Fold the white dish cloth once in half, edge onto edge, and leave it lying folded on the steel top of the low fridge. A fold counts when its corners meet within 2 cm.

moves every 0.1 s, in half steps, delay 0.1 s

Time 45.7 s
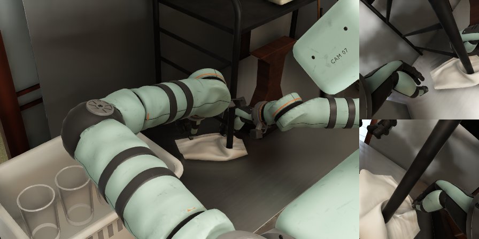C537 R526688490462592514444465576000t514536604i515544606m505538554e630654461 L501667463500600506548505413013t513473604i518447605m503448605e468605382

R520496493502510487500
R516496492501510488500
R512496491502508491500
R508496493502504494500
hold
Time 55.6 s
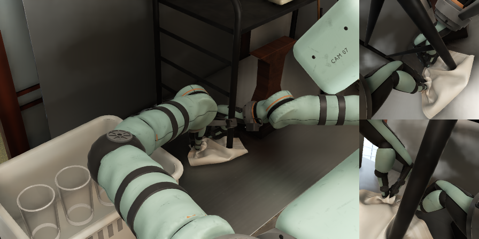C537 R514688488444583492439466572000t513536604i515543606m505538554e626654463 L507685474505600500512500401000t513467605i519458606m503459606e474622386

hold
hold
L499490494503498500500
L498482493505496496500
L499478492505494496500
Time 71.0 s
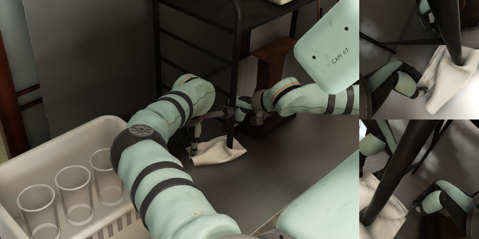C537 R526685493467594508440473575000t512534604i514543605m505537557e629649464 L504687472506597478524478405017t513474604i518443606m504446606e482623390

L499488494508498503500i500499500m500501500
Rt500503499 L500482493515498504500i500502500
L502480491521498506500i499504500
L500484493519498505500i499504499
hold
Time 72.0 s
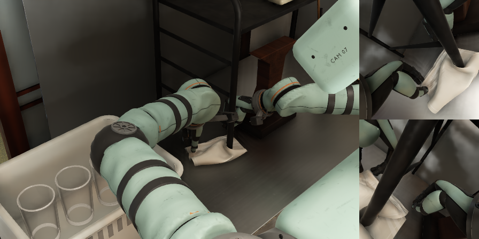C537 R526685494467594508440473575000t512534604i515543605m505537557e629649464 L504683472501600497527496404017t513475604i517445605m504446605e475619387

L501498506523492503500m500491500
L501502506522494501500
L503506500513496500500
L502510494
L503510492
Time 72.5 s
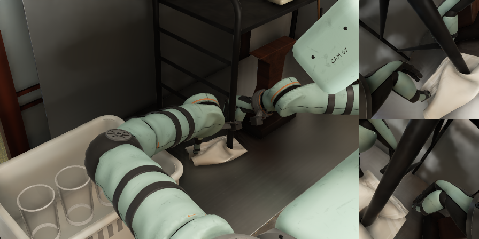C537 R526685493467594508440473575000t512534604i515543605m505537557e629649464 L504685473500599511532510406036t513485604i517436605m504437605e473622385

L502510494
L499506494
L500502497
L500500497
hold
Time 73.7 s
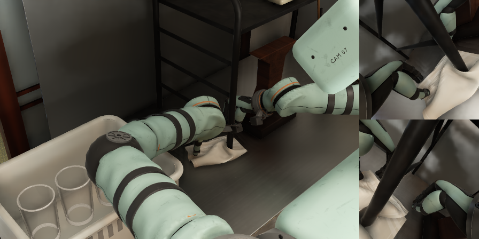C537 R526685493467594508440473575000t512534604i515543605m505537557e629649464 L504685473499599510533510406026t513480605i517442606m504442605e473622385

L496488495t500495500i500506500m500505500
L495492496497498500500t500496500m500505500
L495496496t500498500i500502500m500501500
L498500496497500500500t500493498i500504498m500503499e505494504
L498504496t500499499i500502499m500501499
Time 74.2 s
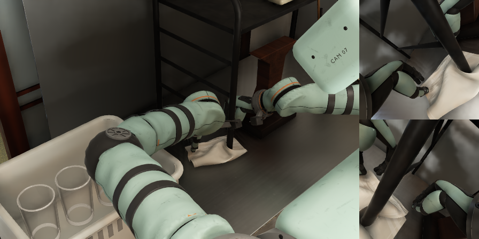C537 R526685493467594508440473575000t512534604i515543605m505537557e629649464 L503684473499600507534507406016t513475604i517447605m504446605e474620386

L500508497t500495499i500504499m500503499
L501510496t500495499i500504499m500502499
L500508497i500505499
L500504497
Lm500501500
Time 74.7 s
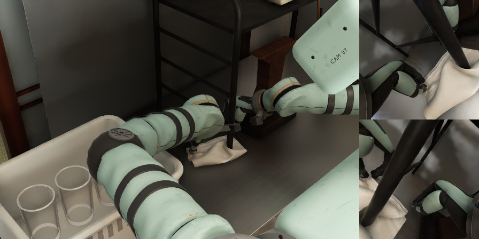C537 R526685493467594508440473575000t512534604i515543605m505537557e629649464 L503687473499600507534507406005t513468603i517453604m504449604e474622386

L500498497t500501500
L500498497t500502501i500499501
Lt500503501i500498501m500500501
Lt500503501
Lt500504501i500495501m500498501
Lt500504501
hold
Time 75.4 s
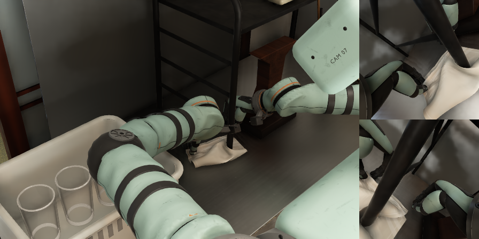C537 R526685493467594508440473575000t512534604i515543605m505537557e629649464 L503687473499600507534507406008t513471604i517451605m504449605e474622386

hold
hold
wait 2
L500490497502500504500t500504500i500496500m500496500
L498484499502500507500t500506500i500494500m500494500
L494482501501500506500t500505500
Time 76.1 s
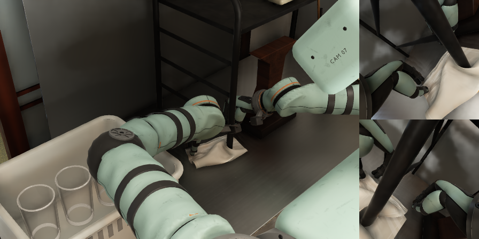C537 R526685493467594508440473575000t512534604i515543605m505537557e629649464 L503686473497600508534508406017t513475604i517446605m504446605e474621386

L489486504501500506500
L485490506501500506500
L485496506501502506500
L489502504501502506500
L494508501500500503500
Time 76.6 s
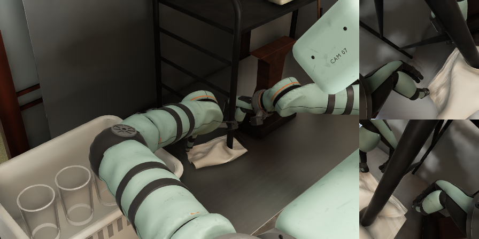C537 R526685493467594508440473575000t512534604i515543605m505537557e629649464 L499684475492599508532510406025t513479604i517442605m504442605e475620387

L498508499
L500508497
L498506496
L500504497
L498502499
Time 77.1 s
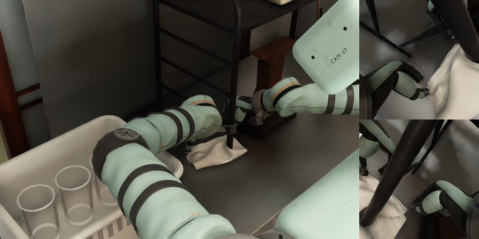C537 R526685493467594508440473575000t512534604i515543605m505537557e629649464 L499687475491599508533510406025t513479604i517442605m504442605e476622387

L499500502
L496500505
L496500505
L496500502
L497500500
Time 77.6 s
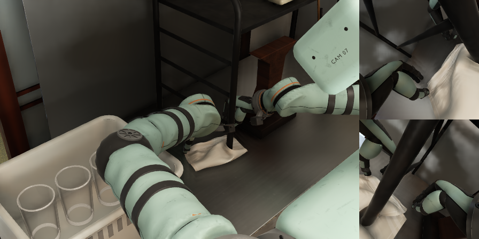C537 R526685493467594508440473575000t512534604i515543605m505537557e629649464 L498687477491599508533510406025t512479604i517442605m504442605e477623387

hold
hold
L500496497t501501500
L500492497
R498496493 L498484496
R495496486 L497478490
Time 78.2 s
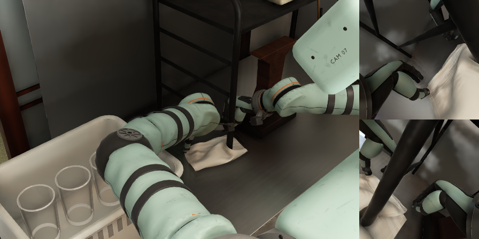C537 R526685493467594508440473575000t512534604i515543605m505537557e629649464 L498686477491599508533510406026t513480604i517442605m504442605e476622387

R495500484 L497474485
R495502486 L495470484t499500500
R499504492 L494472485
R501506496 L495476486e491480496
R500506497 L499484492
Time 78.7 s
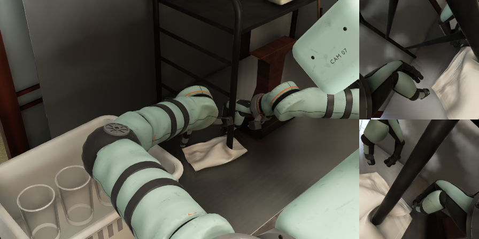C537 R525687491467594508440473575000t512534604i515543605m505537557e628651463 L496680474491599508532511406026t513480604i517442605m504442605e472617385

R500506497
hold
Rt501506498i501494497
R502500497m500500499
R506500495i500493497m500500498
R509498494
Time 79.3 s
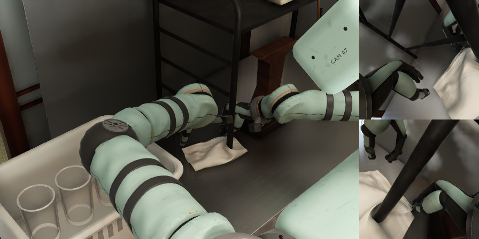C537 R525688491467594508440473575000t513535603i516543605m505537557e628652463 L496679473491599508532510406026t512480604i517442605m504442605e472616385

R509498494
R508498493t501505499m500500499
R508498493
R506498495t501506499i501491497
Ri501491497
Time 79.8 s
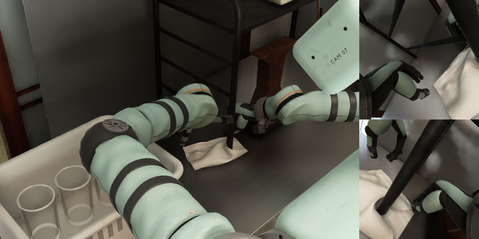C537 R527688490467594508440473575000t513536603i514544605m505537554e631651462 L496679474491599508532510406026t512480604i517442605m504442605e472616385

hold
hold
hold
R501494498 L500502500
R501488498 L500506503500502500500
R500482497 L504508508500504500500
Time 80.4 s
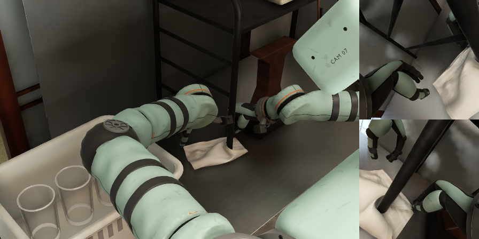C537 R528687490467594508440473575000t512535604i514543605m505537554e631651462 L496680474491599508532510406026t512480604i517442605m504442605e473617385

R502478491 L505510514501504498500
R509482482 L506512515501504498500
R516488472 L505512514
R520494467 L504510511502502501500
R520502467t501503499i501495498m500500501 L502510504
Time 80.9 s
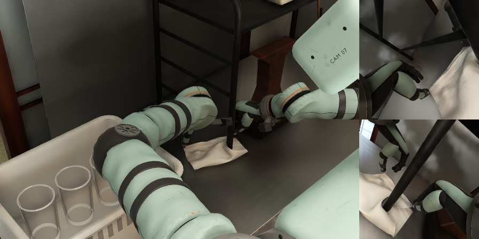C537 R531684485467594508440473575000t512535604i514543605m505537554e634650461 L498684479492599508529510405026t512480604i517442605m504442605e477621388

R513508477 L501510498
R507512488t501503499i501496499m500500502 L500506497
R503512492t501503499 L498504499
R501510496 L500504497
R500506497m500500501 L501502496
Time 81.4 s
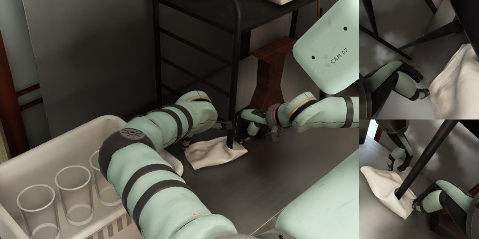C537 R533687481467594508440473575000t512535604i514543606m505537556e636651459 L498687479492599509529511405026t512480604i517442605m504442605e478623388

R501502498t501504498i501494498 L500500497
Rt501505498i501492497m500500499 L499500502
Rt501505498 L498500506
Rm500500498 L497498508t501500500
L497498508
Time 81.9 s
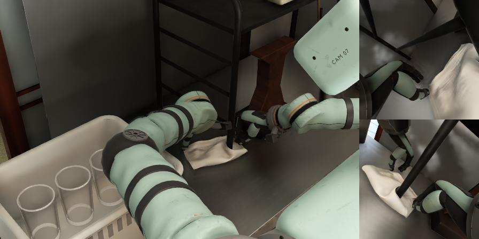C537 R533688481467594508440473575000t513536603i514543606m505537555e636652459 L497687480492599509529511405025t512480604i517442605m504442605e479624389

Rt501506499i501491497 L495500506
L498500503
L499498502t500500501
R498502499
hold
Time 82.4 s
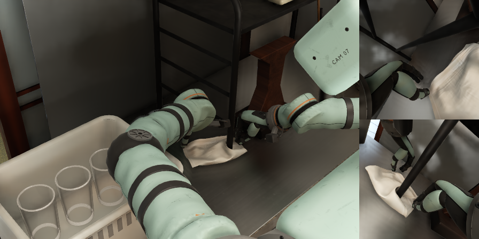C537 R533688481467594508440473575000t512536604i514543606m505537555e636652459 L497687482492599509529511405025t513480605i517442605m504442605e481624389

hold
L500494497t501502500i500498500m500498500
R500504500 L500488497t501509500i500492500m500492500
L500484493500498503500t500514499i500488500m500488500
L502482487499498504500t500511499
L503486480498498506500
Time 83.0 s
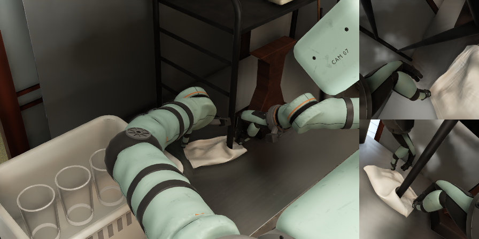C537 R533688481467594508440473575000t513536604i514544606m505537555e637652459 L497685481491599509530511405043t513488605i517433605m504433605e479622389

L503490472498496506500t500502500
L505496471496496505500
L505500474498498503500e494488498
L505506481499498504500e500494500
L503510490498498506500
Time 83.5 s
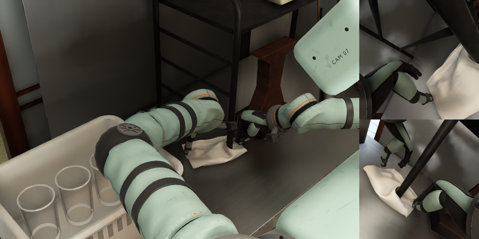C537 R533688481467594508440472575000t513536604i514543606m505537555e636652459 L498684474486599507531511406050t513492604i517430605m504430605e477619388

L502512494498498503500
L500510497
L498506499
R498504499 L498504499
R497504500
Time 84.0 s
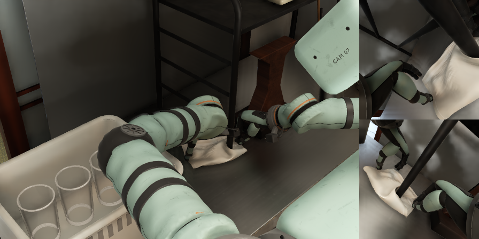C537 R533688481467594508440472575000t513536604i514544606m505537555e636652459 L498687474484599505532510406050t513493604i517430605m504430605e478621388

R496504502 Lt500499500
R493504502
R493504502
R495504504
R496504502
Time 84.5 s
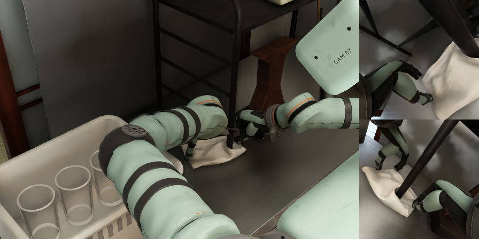C537 R532688482467594508440472575000t512536604i514544606m505537555e635652459 L498687474484599505532510406050t513492604i517430605m504430605e478621388

R496504502
hold
hold
hold
L500504500t500499500
L500504503501502498500
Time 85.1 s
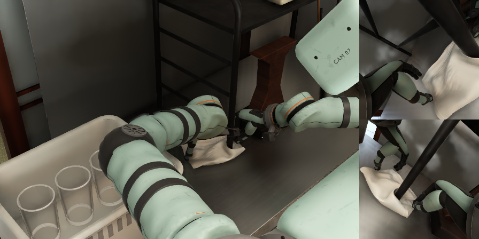C537 R532688483467594508440472575000t512536604i514544606m505537555e635652459 L498687474484599505532510406050t512493604i517430605m504430605e478621388

L499504504501504498500
R498504499 L498502509503506500500t501498501
L500502510504506498500t502497501
L501502508502506497500
L500504507501506498500t503495500
